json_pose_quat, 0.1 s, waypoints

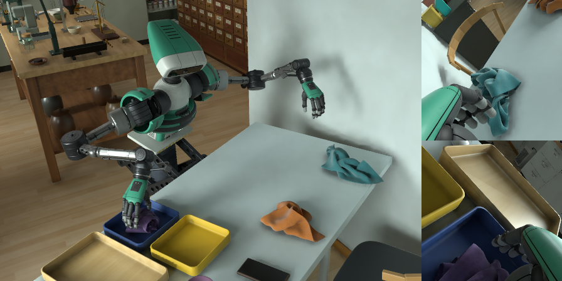R 365 -530 58, 1 0 -100, 26 -96 0, 96, tips 15 -11 123, 21 105 124, 4 105 125, -13 106 122, -27 99 105. L 613 327 185, 1 0 -100, -86 50 -1, 60, tips 15 -9 124, 21 -84 125, 4 -84 125, -13 -84 122, -27 -87 110. Base. Camera 1414 -1424 1075, -55 69 -47, 80 59 -6
{"right": {"position": [0.365, -0.530, 0.058], "rotation": [0.001, -0.991, -0.132, -0.003], "gripper": 0.096, "thumb": [0.015, -0.011, 0.123], "index": [0.021, 0.105, 0.124], "middle": [0.004, 0.105, 0.125], "ring": [-0.013, 0.106, 0.122], "little": [-0.027, 0.099, 0.105]}, "left": {"position": [0.613, 0.327, 0.185], "rotation": [0.003, -0.498, 0.867, -0.003], "gripper": 0.060, "thumb": [0.015, -0.009, 0.124], "index": [0.021, -0.084, 0.125], "middle": [0.004, -0.084, 0.125], "ring": [-0.013, -0.084, 0.122], "little": [-0.027, -0.087, 0.110]}, "base": [0.000, 0.000, 0.000]}

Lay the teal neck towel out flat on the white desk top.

{"right": {"position": [0.365, -0.530, 0.086], "rotation": [0.004, -0.992, -0.128, 0.001], "thumb": [0.015, -0.012, 0.123], "index": [0.021, 0.106, 0.124], "middle": [0.004, 0.106, 0.125], "ring": [-0.013, 0.107, 0.122], "little": [-0.028, 0.105, 0.102]}, "left": {"rotation": [0.005, -0.496, 0.868, -0.002], "gripper": 0.059, "thumb": [0.015, -0.010, 0.124], "middle": [0.004, -0.083, 0.125], "ring": [-0.013, -0.085, 0.122], "little": [-0.028, -0.086, 0.110]}}
